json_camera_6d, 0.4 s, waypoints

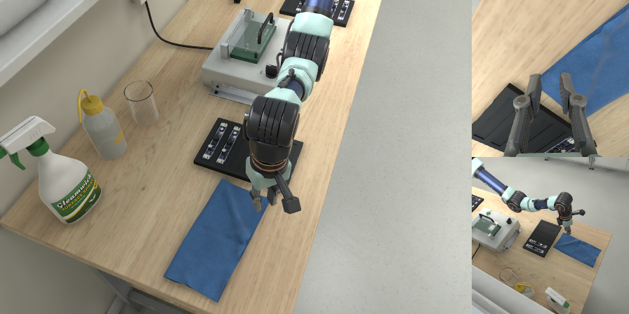R 60 90 742, 0 63 78, -91 32 -26, 23. Base. Camera 703, -1 -59 -81
{"arm": {"position": [0.060, 0.090, 0.742], "rotation": [0.407, 0.707, -0.578, -0.913, 0.317, -0.256], "gripper": 0.023}, "base": [0.000, 0.000, 0.000]}

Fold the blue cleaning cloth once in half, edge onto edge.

{"arm": {"position": [0.066, 0.089, 0.760], "rotation": [0.472, 0.709, -0.523, -0.881, 0.383, -0.277], "gripper": 0.023}, "base": [0.000, 0.000, 0.000]}
